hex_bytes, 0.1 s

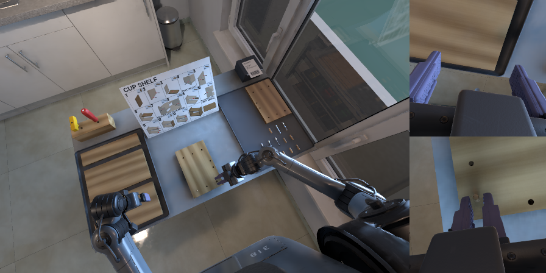R 70 867 80, -55 80 -23, -41 -2 91, 16. L -278 752 -22, 0 100 0, 92 0 40, 94. Base. Camera 902, 0 94 33, 100 0 0

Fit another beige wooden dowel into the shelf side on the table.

81D800805800800800D35800800800800800800000800800800
